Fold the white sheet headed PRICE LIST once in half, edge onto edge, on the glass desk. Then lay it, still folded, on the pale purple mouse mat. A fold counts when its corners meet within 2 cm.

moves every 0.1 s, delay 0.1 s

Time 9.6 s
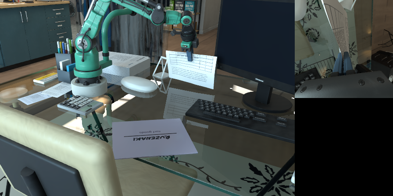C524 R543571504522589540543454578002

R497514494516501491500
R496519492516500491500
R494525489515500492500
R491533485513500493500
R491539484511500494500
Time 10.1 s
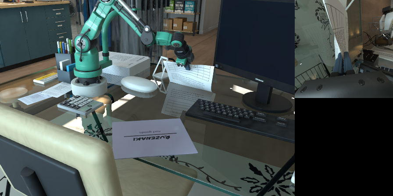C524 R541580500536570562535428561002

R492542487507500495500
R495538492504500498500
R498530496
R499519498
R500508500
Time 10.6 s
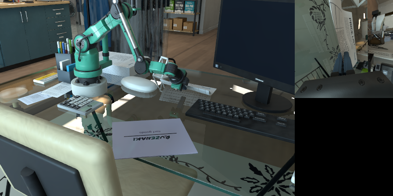C524 R538599495539561569530421553002

R500503500
hold
hold
hold
R500499500500500499518
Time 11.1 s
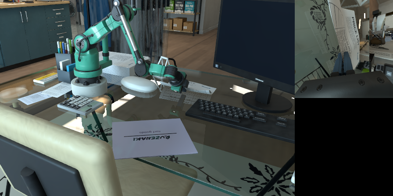C524 R538600495539561569531421553002

hold
R500500500500500500500
hold
hold
hold
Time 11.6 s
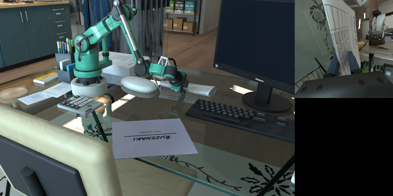C524 R538600495539561569530421553019

hold
hold
hold
R500501500500500500490
R500501500500500500490
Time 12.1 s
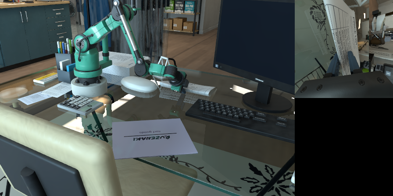C524 R538600495539561569530421553019

R500501500500500500490
hold
R500500500500500500495
hold
hold
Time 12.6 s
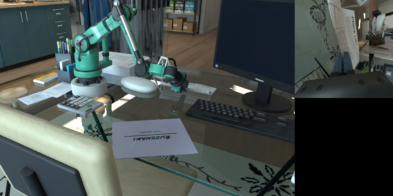C524 R538600495539561569530421553002

hold
hold
hold
hold
hold
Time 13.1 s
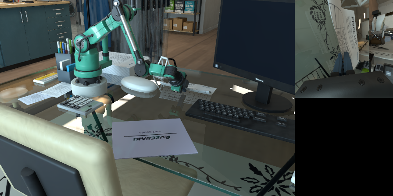C524 R538600495539561569530421553002

hold
hold
hold
hold
hold
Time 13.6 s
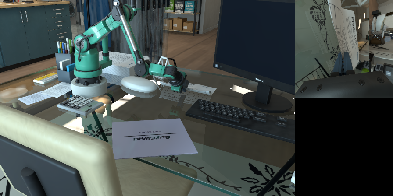C524 R538600495539561569530421553002

hold
hold
hold
hold
hold
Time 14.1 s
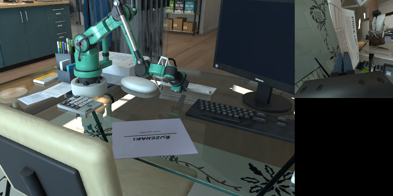C524 R538600495539561569530421553002

hold
hold
hold
hold
hold
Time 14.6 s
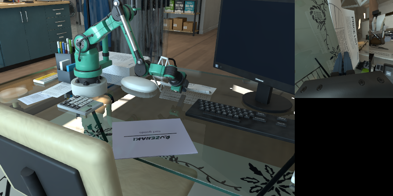C524 R538600495539561569530421553002

hold
hold
hold
hold
hold
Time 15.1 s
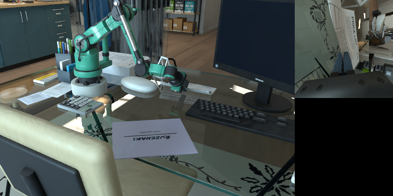C524 R538600495539561569530421553002

hold
hold
hold
hold
hold
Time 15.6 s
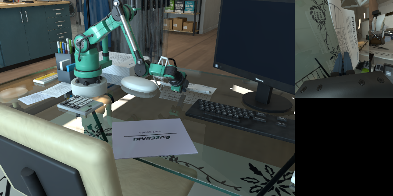C524 R538600495539561569530421553002

hold
hold
hold
hold
hold
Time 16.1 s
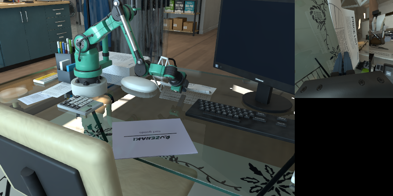C524 R538600495539561569530421553002

hold
hold
hold
hold
hold
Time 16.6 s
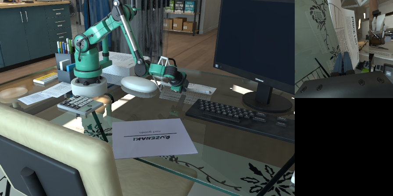C524 R538600495539561569530421553002

hold
hold
hold
R501495499498499501500
R502486495495497503500
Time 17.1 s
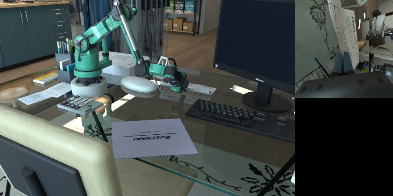C524 R538600495539561569530421553002

R502474491491496505500
R502464488487494506500
R502459485484493507500
R500459481483493507500
R496462476483493507500
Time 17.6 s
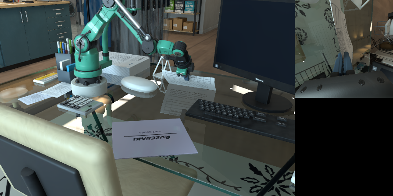C524 R539584489526578557531437571002

R491467471483493507500
R486471465483493507500
R482475461483493506500
R480478458482493505500
R479480457482493505500
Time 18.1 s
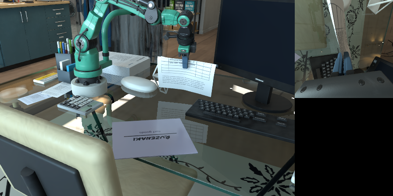C524 R533568472511594533527465590002

R479483456482493505500
R479487456482493504500
R480493455482493503500
R482500456482493502500
R482504455481493502500
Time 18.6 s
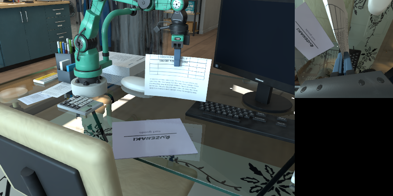C524 R521562447502600499515501599002

R483507456481493501500
R483508454481493501500
R483508454481493501500
R483508455481493501500
R484508456481493500500
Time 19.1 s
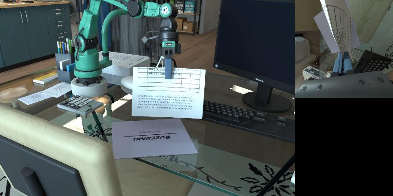C524 R513565424502594467502533594002

R484507456481493500500
R483507456481493501500
R485507460483494501500
R487506465485494501500
R490504474489496500500
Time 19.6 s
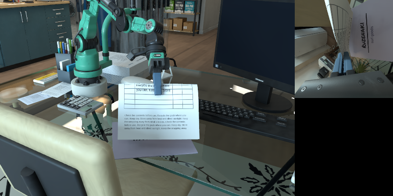C524 R505569403507580440492560580002

R495502486494498500500
hold
hold
hold
hold
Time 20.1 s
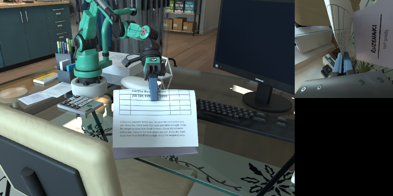C524 R504569399508577436490564576002

hold
hold
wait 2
R499511507
R498522515
R498529524
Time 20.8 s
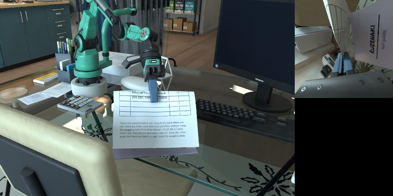C524 R504572401508577436490564576002

R497531529
R496530533
R496529535
R496532533
R497534529
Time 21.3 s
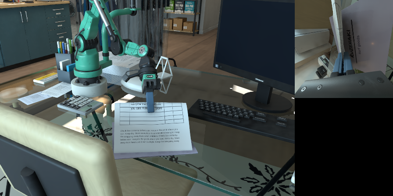C524 R502588417509576436490564576002

R498530519
R499523512
R499514505
hold
hold
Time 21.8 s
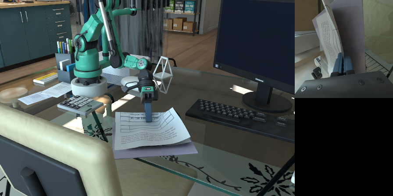C524 R501599424508577436490564576002

hold
R500500500500500500520
hold
hold
hold
hold
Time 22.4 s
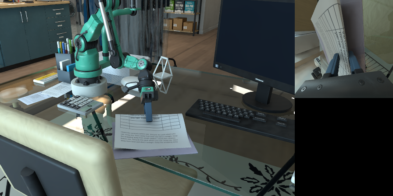C524 R501599424508577436490564576022

hold
hold
hold
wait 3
R499490506500501500500
R498480511501502499500
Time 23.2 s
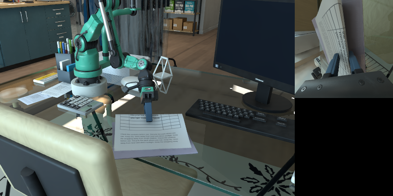C524 R501599424508577436490564576022

R498472511503507497500
R498472507505513496505
R499480502506516495500
R499489498507518494510
R500496495507518494500
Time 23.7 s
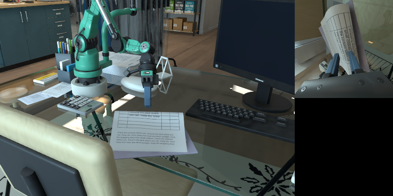C524 R500587428502581441509558581022

R500498494507518495511
R500499494507517495500
R500499494507518494505
R500499494507518494500
R500499494507517494507
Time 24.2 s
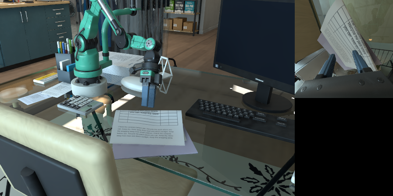C524 R500586425492589455544544579041

R500500495507517494500
R500501494507518494500
R501502494508518495500
R501503494508517495506
R501504494507517494500
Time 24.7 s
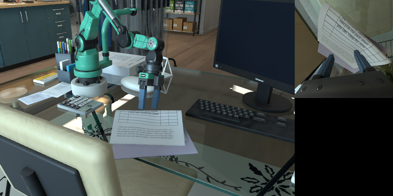C524 R500587422490594469568530567054

R501504493507518494500
R501504493507518494500
R501504493507518494505
R502505494507517494500
R502505494507518494500
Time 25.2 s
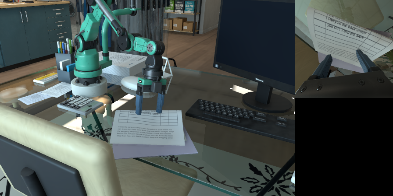C524 R501589418492598484588514545059

R502504494507518495500
R502504493507517495500
R502504494507516495500
R501503495505513495503
R501501497503508497500
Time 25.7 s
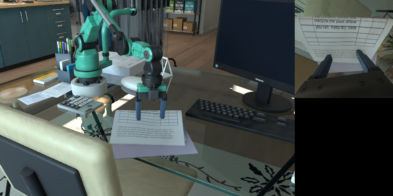C524 R502591415499600498598502518059

hold
hold
hold
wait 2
R498500508500504500500
R496501516500507500500
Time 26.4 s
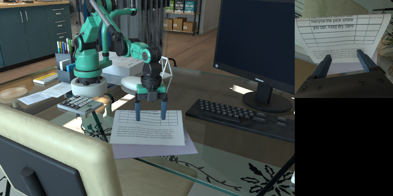C524 R502591415501600500599499513062

R494502521500510500500
R493504520500510500500
R495509514
R499514508500502500500
R501517508
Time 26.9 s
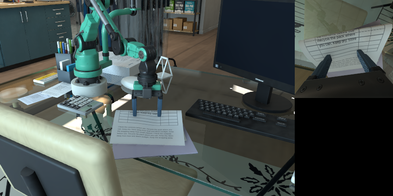C524 R499593423501600500600499499062

R501517510
R501515509
R501512507
R501509504
R501506502
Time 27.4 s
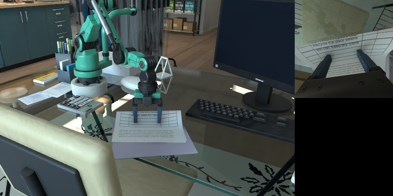C524 R500601428501600500600499499062

hold
hold
R500500500
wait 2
R500500498
R500501496501499500500
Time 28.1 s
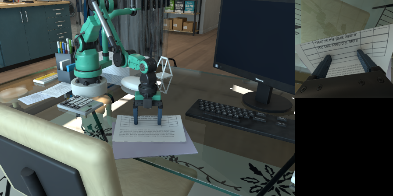C524 R500603428501600500600499499062

R500501493501497500500
R500500490500496500500
R500500488499495500500
R500500486500495500500
R500500487500495500500
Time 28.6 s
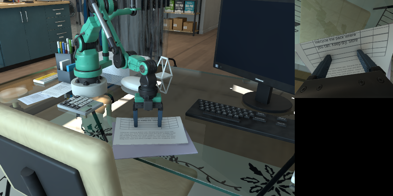C524 R500603424501600500600499504062

R500500489500496500500
R501500491500497500500
R501500494500498500500
R500500497
hold
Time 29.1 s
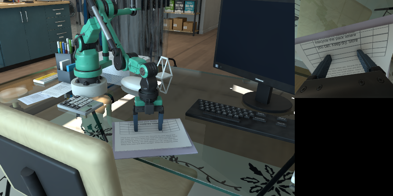C524 R500603419501600500599499511062

hold
hold
R501460500
R501420500
R499425501500499500500
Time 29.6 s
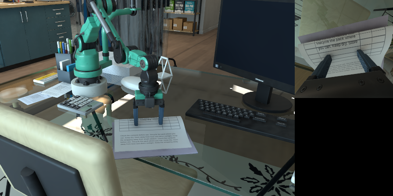C524 R501587418501600500599499511062

R499462501
R500490500
hold
R500500500
hold
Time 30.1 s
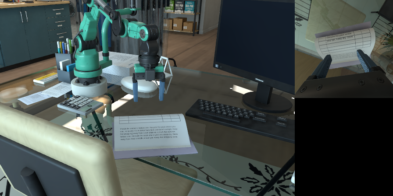C524 R500578419501600500599499512062

hold
hold
hold
hold
hold
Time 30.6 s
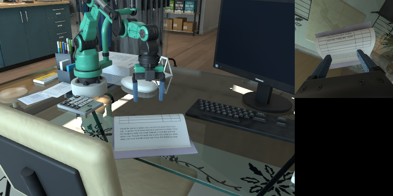C524 R500578419501600500599499512062

hold
hold
hold
hold
hold
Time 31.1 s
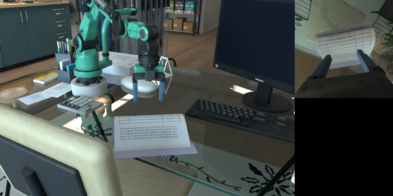C524 R500578419501600500599499512062

done
